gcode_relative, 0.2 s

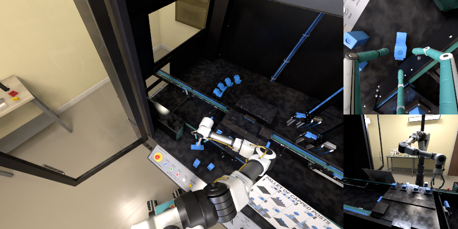R 441 -418 137, 0 0 -100, 70 -71 0, 68, tips 0 -41 200, 35 20 200, -35 20 200. Base. Camera 42 -35 1276, 54 -18 -82, -33 -94 0

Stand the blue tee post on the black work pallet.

G91 G1 X-0.2 Y0.0 Z-9.2 A-0.4 B0.3 C-3.0 S67.9
